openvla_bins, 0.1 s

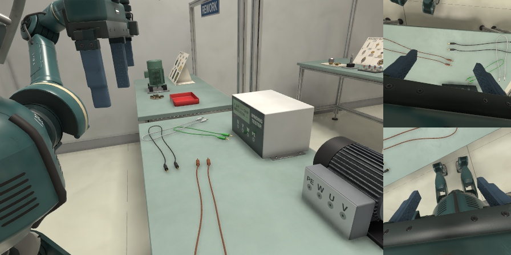R -120 -61 374, 6 92 38, 3 37 -93, 110. L -186 -181 697, 7 93 37, -7 -36 93, 110. Base. Camera 469, -6 -92 -38

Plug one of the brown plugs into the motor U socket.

128 128 128 128 128 128 255 129 128 132 125 120 124 255 128 128 128
